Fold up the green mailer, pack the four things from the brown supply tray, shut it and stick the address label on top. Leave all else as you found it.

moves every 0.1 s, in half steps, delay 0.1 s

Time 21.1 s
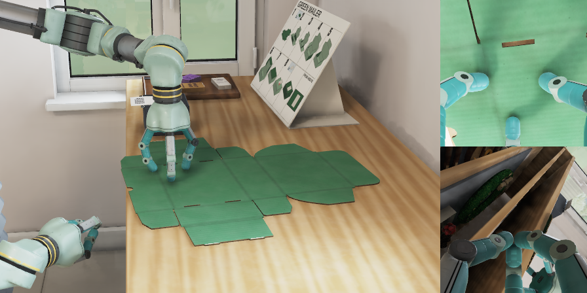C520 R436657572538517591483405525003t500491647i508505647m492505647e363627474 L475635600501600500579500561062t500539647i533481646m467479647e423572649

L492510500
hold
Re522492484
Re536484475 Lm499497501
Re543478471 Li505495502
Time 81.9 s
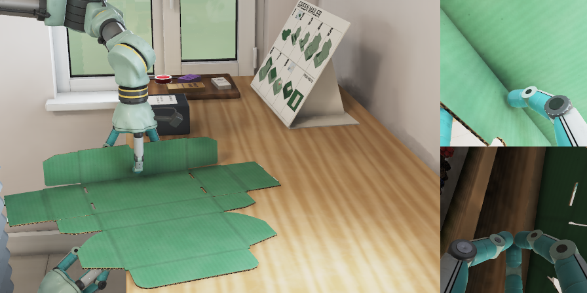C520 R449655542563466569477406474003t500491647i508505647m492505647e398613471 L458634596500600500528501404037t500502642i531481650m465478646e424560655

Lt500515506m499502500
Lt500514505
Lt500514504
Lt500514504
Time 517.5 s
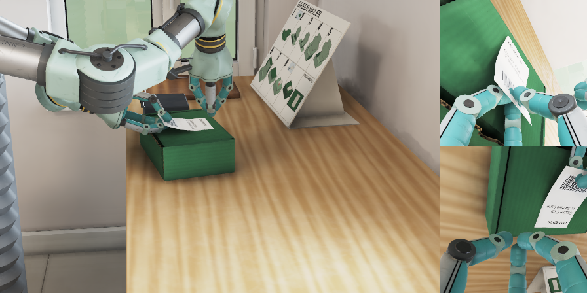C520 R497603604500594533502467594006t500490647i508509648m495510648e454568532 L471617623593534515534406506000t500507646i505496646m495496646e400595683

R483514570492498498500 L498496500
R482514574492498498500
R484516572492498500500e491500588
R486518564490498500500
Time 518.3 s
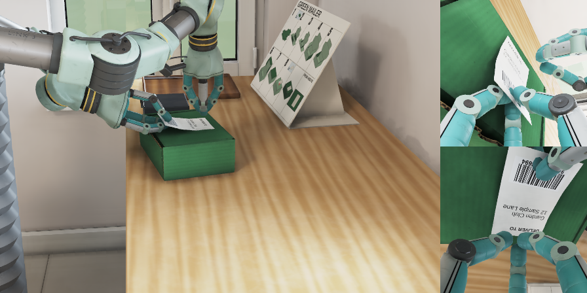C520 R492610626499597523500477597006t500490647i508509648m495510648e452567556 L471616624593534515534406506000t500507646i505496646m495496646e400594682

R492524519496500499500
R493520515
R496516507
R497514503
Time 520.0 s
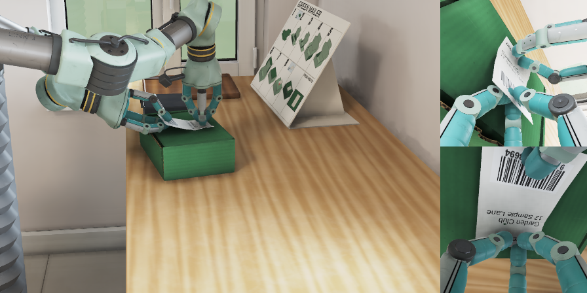C520 R492617631500598521499479598006t500490647i508509648m495510648e450570562 L471616624593534515534406506000t500507646i505496646m495496646e400594683

L498492500t500501500i499500500m501500500
Rt500494502 L497490497t500501500i501499500m499499500
Rt500495502 Lt500502500i502499500m498499500
Lt500503499i503498499m497499499
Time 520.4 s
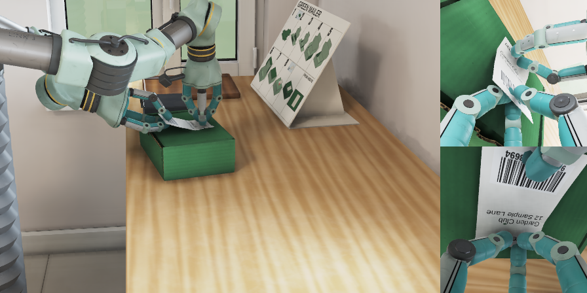C520 R492617631500598521499479598006t500490647i508509648m495510648e450570562 L471616623593534515534406506001t500509647i506495647m493495647e401594683

Rt500496502 Lt500508499i508496499m494497499
Lt500509500i511495499m490495500
Rt500497502 Li512496500m490495501
Li510497500m495498501
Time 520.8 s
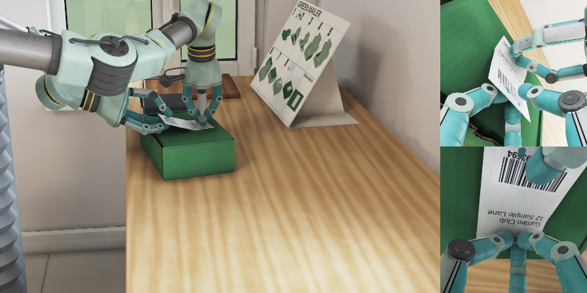C520 R492617631500598521499479598005t500491646i508509648m495510648e450570562 L471616623593535515534406506014t500516646i511492646m488492646e401594682

Rt500495503 Li506498500
Rt500494504 Li503499500m501501500
Rt500492504 Li501500500
Rt500491504 Li500501500
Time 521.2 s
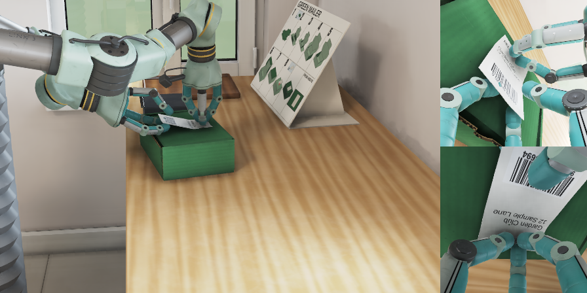C520 R492617631500598521499479598005t500492646i508509648m495510648e450570562 L471616623593534515534406506026t500519647i521488646m483490647e401594682

Rt500490503 Li498502500
R497506497t500490503 Li496502500
hold
Rt500491503 L496496499
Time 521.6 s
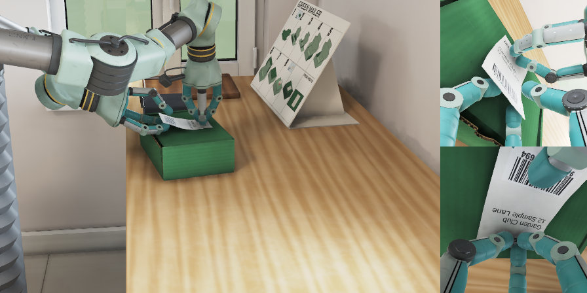C520 R492617631500598521499479598006t500490646i508509648m495510648e450570562 L470616623593534515534406506024t500519647i519490646m483490646e400594682

L491496496
Rt500492503 L485496495
Rt500493504 L483498492
Rt500495504 L481498494
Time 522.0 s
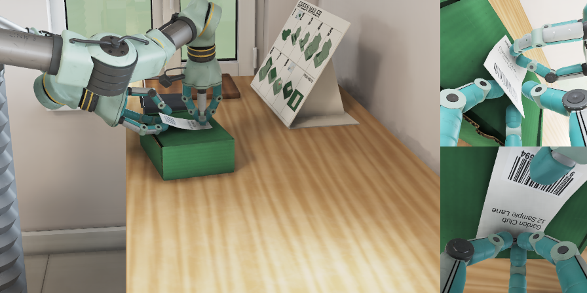C520 R492617631500598521499479598006t500490646i508509648m495510648e450570562 L469615623593534515534406506023t500519647i517490646m483490646e400595682

Rt500496503 L481500494
Rt500496503 L479500495
Rt500495503 L477498495
Rt500493503 L472492496
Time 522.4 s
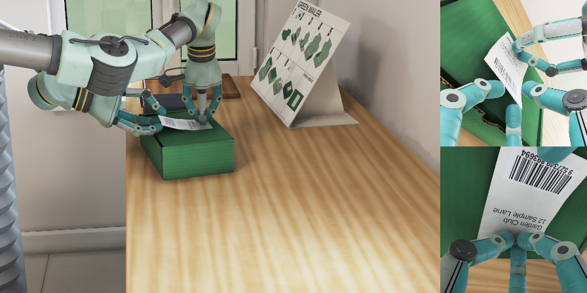C520 R492617631500598521499479598005t500492646i508509648m495510648e450570562 L466616622593535515534406506023t500519647i517490646m483490646e399597682

Rt500492503 L466490499
Rt500491502 L459486501
L457482509
Rt500491502 L459478520
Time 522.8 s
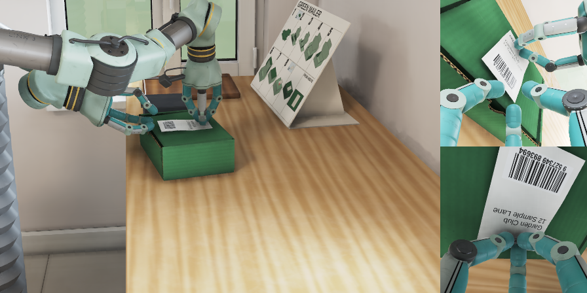C520 R492617631500598521499479598005t500491646i508509648m495510648e450570562 L461615622593535515534406506023t500519647i517490646m483490646e396600682

Rt500491503 L463474531
Rt500492504 L465472539
Rt500496503 L464470543
Rt500499503 L465468546e478486546
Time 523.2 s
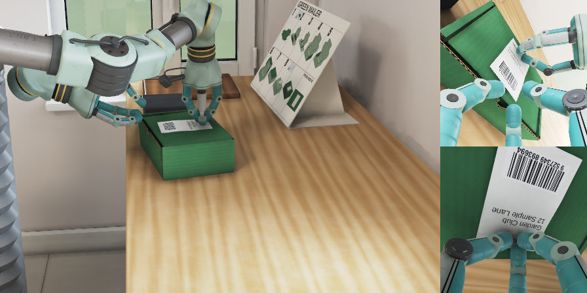C520 R492617631500598521499479598006t500490645i508509648m495510648e450570562 L455611626593535515534406506023t500519647i517490646m483490646e392602686

Rt500501502 L466468544e480484543
L471474539
Rt500498502 L477482528
Rt500494503 L486490515
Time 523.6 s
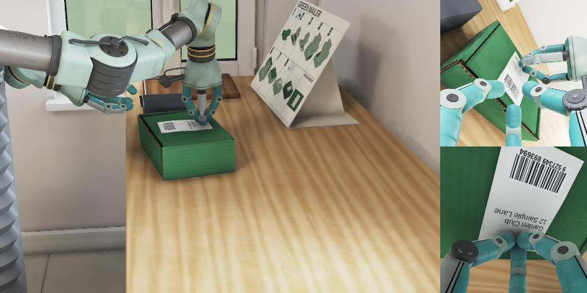C520 R492617630500598521499479598004t500493646i508509648m495510648e450570562 L449606634593534515534406506023t500519647i517490646m483490646e388600693

Rt500491503
hold
Rt500492502
Rt500492502
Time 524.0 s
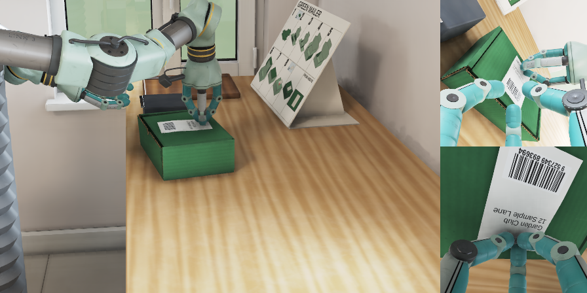C520 R492617631500598521499479598005t500491646i508509648m495510648e450570562 L448605636593534515534406506023t500519647i517490646m483490646e387600695

Rt500492502
Rt500492503
Rt500492504
Rt500494504 L499498496
Rt500497503
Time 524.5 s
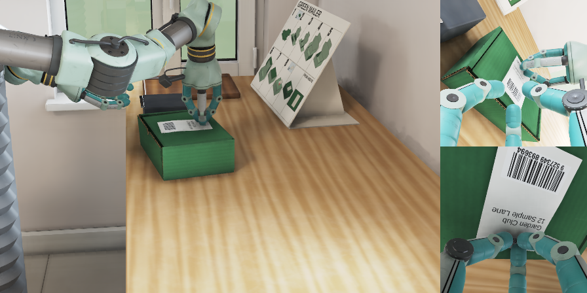C520 R492617631500598521499479598006t500490645i508509648m495510648e450570562 L448605636593534515534406506023t500519647i517490646m483490646e387600695

Rt500498503
hold
hold
Rt500494503
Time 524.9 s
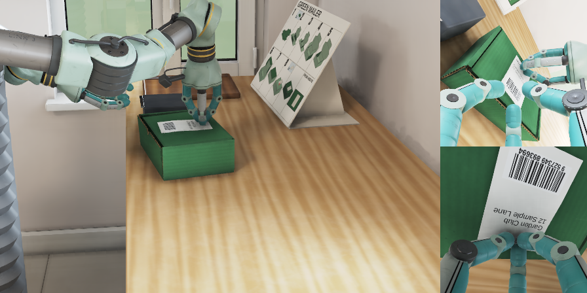C520 R492617630500598521499479598004t500492646i508509648m495510648e450570562 L448605636593534515534406506023t500519647i517490646m483490646e387600694

Rt500492502 L500496500
R496502499498500500500t500491502 L496494507
R497496497t500492502 L490492516500502498500
R493490496496500501500t500491502 L485488531
R487484493496500501500t500492503 L482484543501504496500
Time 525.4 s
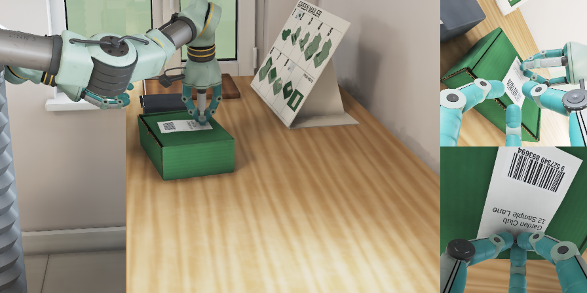C520 R492617631500598520499480598006t500490646i508509648m495510648e450570562 L448605637593534515534406506023t500519647i517490646m483490646e386599695

R479484493494500501500t500496502 L487484540
R471486494496498499500t500503501 L490490525501502496500
R475490494496498499500t500506499
Rt500506498 L498498500
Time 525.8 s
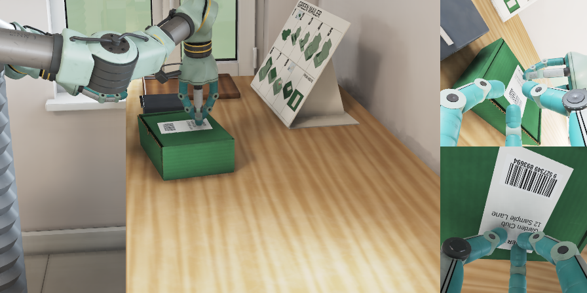C520 R489615630500598517499483598010t500484649i508509648m495510648e451569561 L446603643594532513532405505023t500519647i517490646m483490646e382594703

hold
hold
hold
hold
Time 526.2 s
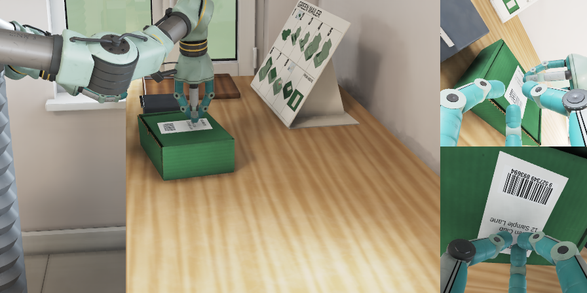C520 R487615630500599517499483599006t500490647i508509648m495510648e451569561 L446603643594532513532405505023t500519647i517490646m483490646e382594704

hold
hold
R499498496
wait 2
R495490495
R493484494
R487478493
R481478494
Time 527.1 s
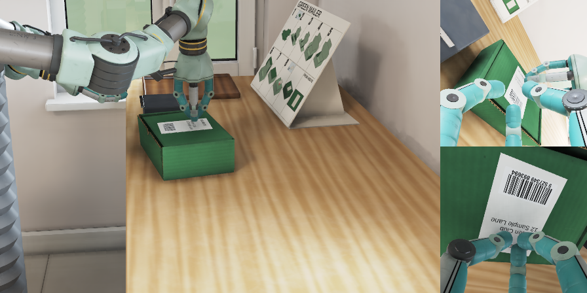C520 R487614629500599517498483599006t500490647i508509648m495510648e451569560 L446603643594532513532405505023t500519647i517490646m483490646e382594704

R469482491
R461490491
R455496490
R459502493
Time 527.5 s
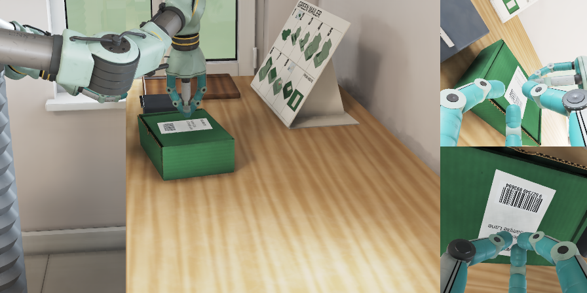C520 R482611628500599517498483599006t500490647i508509648m495510648e452568557 L446603643594532513532405505023t500519647i517490646m483490646e382594704

R470506495
R482510498
R492512498
R496512499
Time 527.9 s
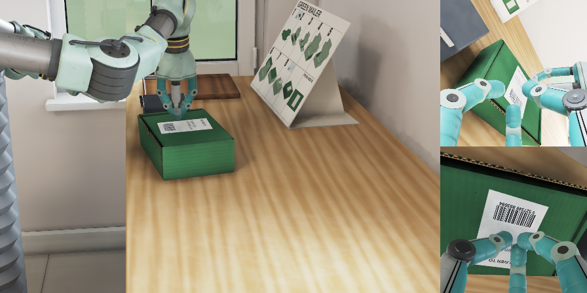C520 R478613628500599517498483599006t500490647i508509648m495510648e452570554 L446603643594532513532405505023t500519647i517490646m483490646e382594704

R498508498
hold
hold
hold
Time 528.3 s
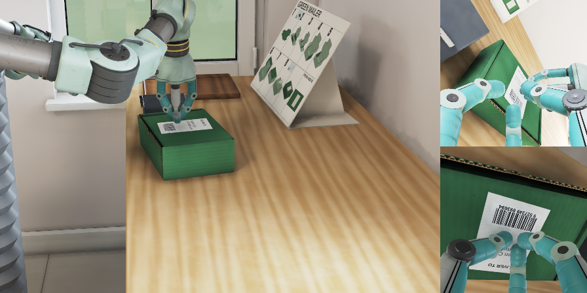C520 R478615628500599517499483599006t500490647i508509648m495510648e452571554 L446603643594532513532405505023t500519647i517490646m483490646e382594704

hold
R506498499498498500500
R514500501
R521502505496496499500
R523504507496496499500
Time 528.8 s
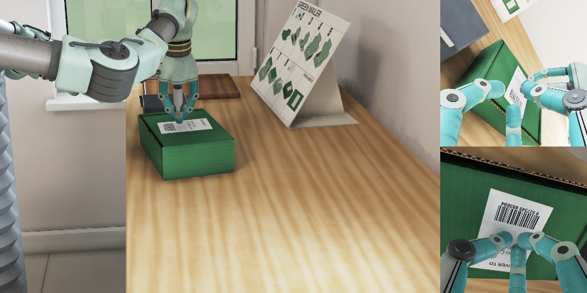C520 R479615628500599516498484599006t500490647i508509648m495510648e452571555 L446603643594532513532405505023t500519647i517490646m483490646e382594704

R515508505
R508512502498498500500
R500512498
R498510498
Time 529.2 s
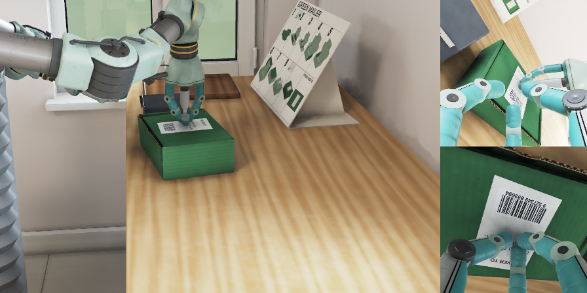C520 R482617629499599514496486599006t500490647i508509648m495510648e451571559 L446603644594532513532405505023t500519647i517490646m483490646e382594704

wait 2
Rt500499501
Rt500498501
Rt500497502
Rt500496502
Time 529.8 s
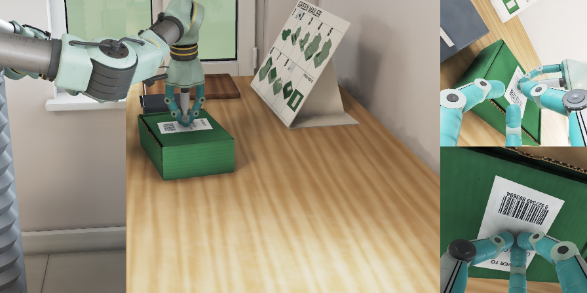C520 R482617629500599514496486599005t500491646i508509648m495510648e451571559 L445603643594532513532405505023t500519647i517490646m483490646e382594704

hold
Rt500495503
hold
Rt500494503
R497502497t500494502
R495496497
R491492494t500494501
R485486493t500495501
R475484490t500499499
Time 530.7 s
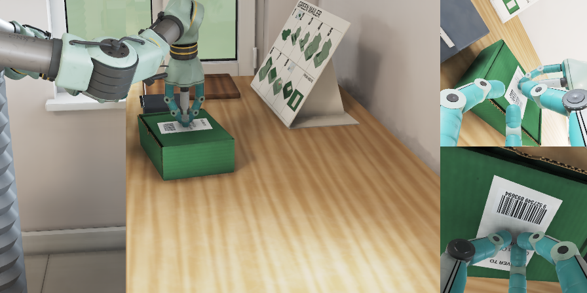C520 R482617629500599514496486599008t500487648i508509648m495510648e451571559 L446603644594532513532405505023t500519647i517490646m483490646e382594704

R466488488t500504499
R457494489
R456498488t500504499
R463502492
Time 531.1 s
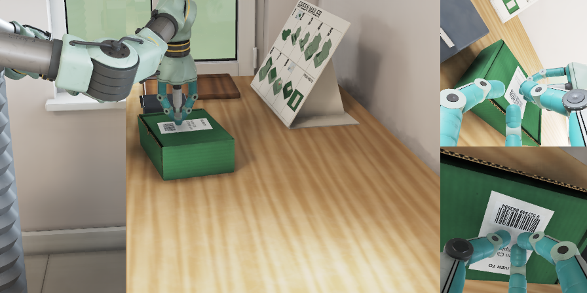C520 R477616628500599514496486599007t500488647i508509648m495510648e452571555 L446603643594532513532405505023t500519647i517490646m483490646e382594704

R475508494t500501500
R488512497
R494512499
R498508500
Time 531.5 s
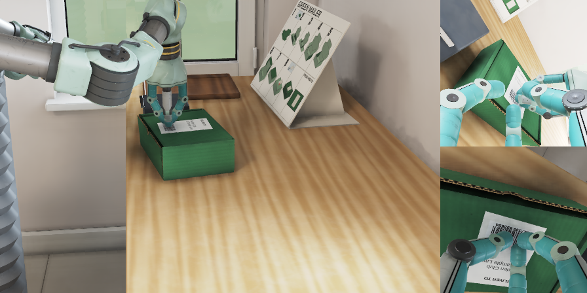C520 R473617627500599514496486599006t500490647i508509648m495510648e452572553 L446603643594532513532405505023t500519647i517490646m483490646e382594704

hold
hold
Rt500499500
Rt500498500
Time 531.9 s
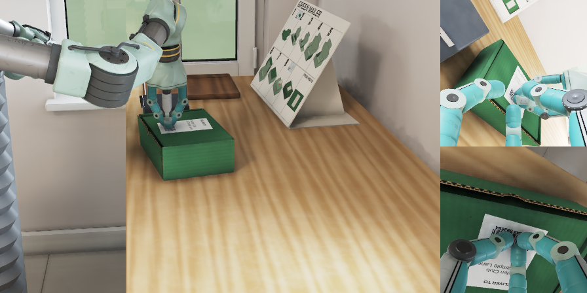C520 R473618627500599514496486599005t500491646i508509648m495510648e451573553 L446603643594532513532405505023t500519647i517490646m483490646e382594704

Rt500498501
Rt500497501
Rt500497502
hold
Rt500498502
Rt500499502
R499500496t500499502
hold
R500502492t500498501
R500502490t500497500
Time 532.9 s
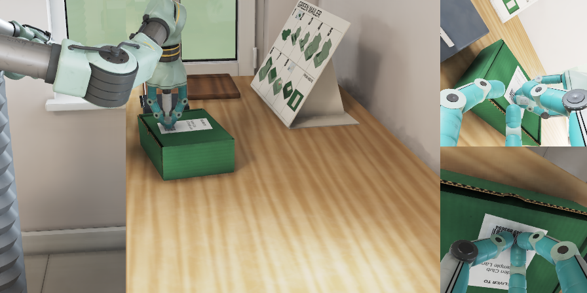C520 R473618627500599514496486599005t500491647i508508648m495510648e451573553 L446603643594532513532405505023t500519647i517490646m483490646e382594704

R501502486t500495500
R503502484t500495500
R503500484t500494500
R503500486t500495501
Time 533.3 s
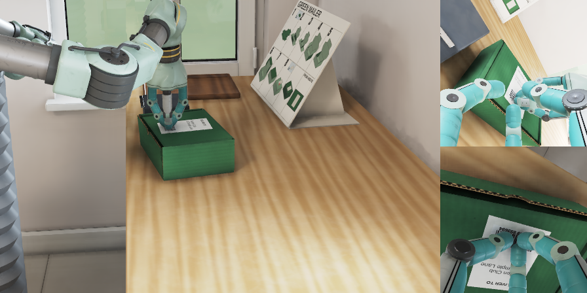C520 R473618625500599514496486599006t500490646i508508648m495510648e452573551 L446603644594532513532405505023t500519647i517490646m483490646e382594704

R502500490t500497502
Rt500502502
Rt500504501m501500500
Rt500504501
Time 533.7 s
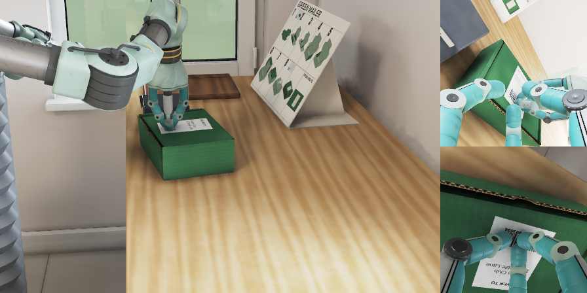C520 R473618624500599514496486599006t500489646i508508648m495510648e452573550 L445603643594532513532405505023t500519647i517490646m483490646e382594704

Rt500503501
Rt500500501
R498502500t500496501
R498502502t500494500
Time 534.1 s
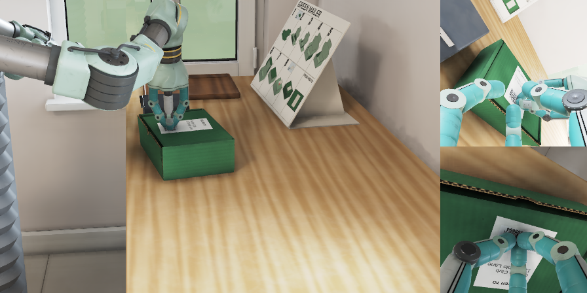C520 R474618624500599514496486599003t500494647i508508648m495510648e452573550 L446603643594532513532405505023t500519647i517490646m483490646e382594704

R495502503t500495500
R495504503t500495500
R493504505t500495500
R493506505t500495501e493514513
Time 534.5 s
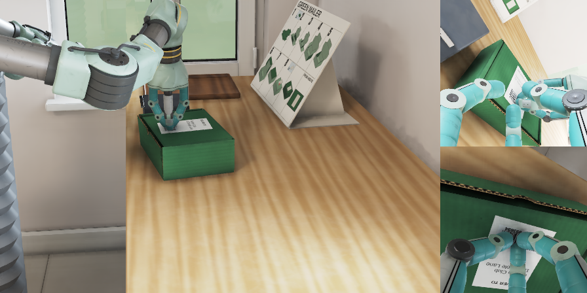C520 R474618624500599514496486599005t500490646i508508648m495509648e452573550 L446603643594532513532405505023t500519647i517490646m483490646e382594704

R492506507t500497502m500501500
R496506507t500503501
R500506508
R508506508t500504501m501500500
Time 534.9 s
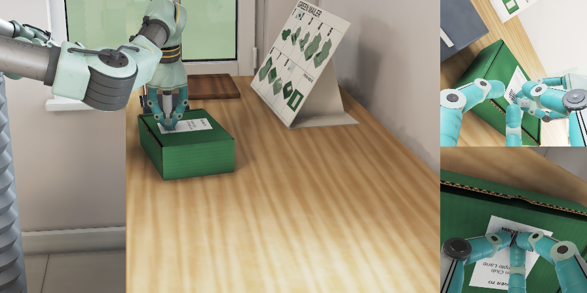C520 R473618625500599514496486599006t500489646i508508647m494509648e451574552 L446603643594532513531405505023t500519647i517490646m483490646e382594704

R513506507t500504501
R517504506t500501501
R517504506t500497502
R517504506t500492502
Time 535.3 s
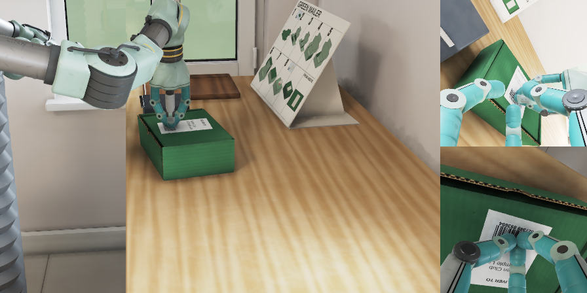C520 R475618627500599514496486599001t500495646i509507647m496508647e451573554 L445603643594532513532405505023t500519647i517490646m483490646e382594704

R518504504
R520504504502500500500t500494501
R520504502
R522504501
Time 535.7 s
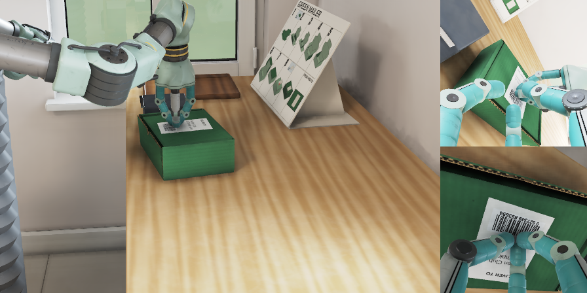C520 R477618628499599514496486599004t500492646i509508647m495509647e451573556 L445603643594532513532405505023t500519647i517490646m483490646e382594704

R522504501
R522504501
R522504501502502498500
R520504500
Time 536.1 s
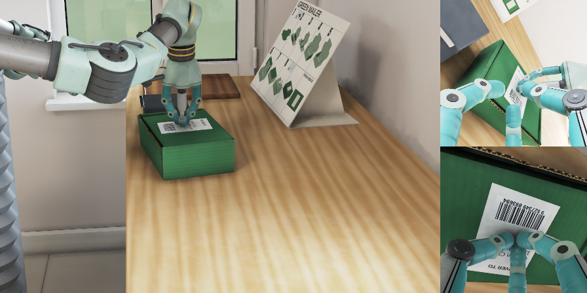C520 R481618629499599515496485599004t500491646i509508648m496509647e450572558 L445603643594532513532405505023t500519647i517490646m483490646e382594704

R520506500
R520506502
R520506502
R520506502
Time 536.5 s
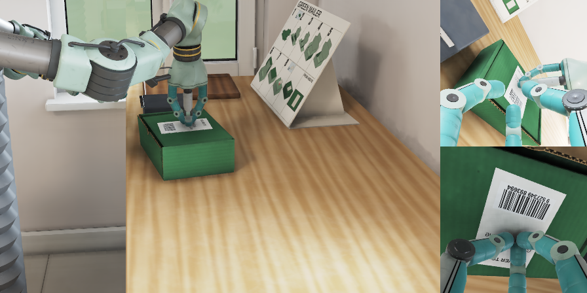C520 R484618630500599516496484599004t500491645i509508648m496509647e450571560 L445603643594532513532405505023t500519647i517490646m483490646e382594704

R520506500502502500500
R520506500
R523506499
R523506499
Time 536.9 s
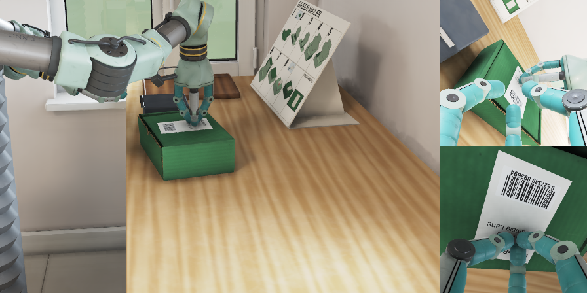C520 R487618630499599517497483599004t500491645i509508648m496509647e450570562 L445603643594532513532405505023t500519647i517490646m483490646e382594704

R521506498
R517506498
R513506499
hold
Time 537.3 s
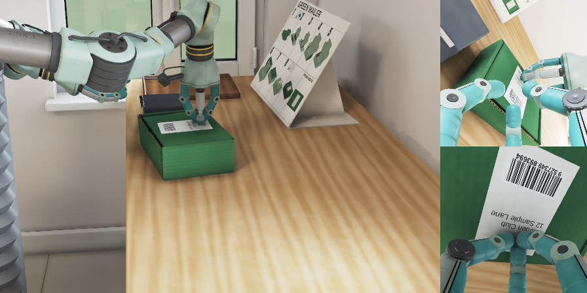C520 R491617631499599517497483598004t500491645i509508648m496509647e450569565 L445603643594532513532405505023t500519647i517490646m483490646e382594704

hold
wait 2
R499498496
R499488494
R498476491
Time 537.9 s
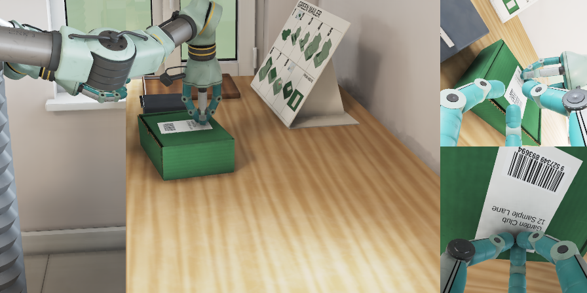C520 R492617631499599517497483598004t500491645i509508648m496509647e449568566 L445603643594532513532405505023t500519647i517490646m483490646e382594704

R498466489t500499502
R496470491t500501500
R495480493
Rt500501499
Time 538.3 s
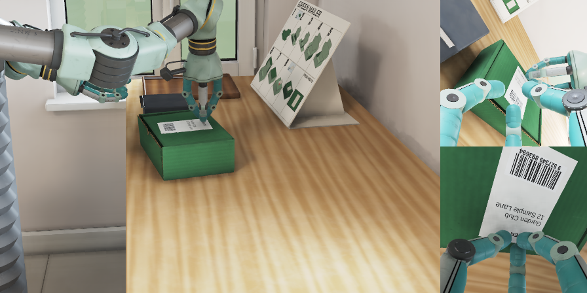C520 R492614630500599517497483599006t500489647i508508647m494509648e450566564 L446603644594532513532405505023t500519647i517490646m483490646e382594704

hold
hold
R500476480502502500500t500497500i503499499m495499498 L500488502501498496500t500505500i503498500m496498500
R503456460504504499500t500489500i510503499m488503498 L503478507502496490500t500513500i511493500m489494500
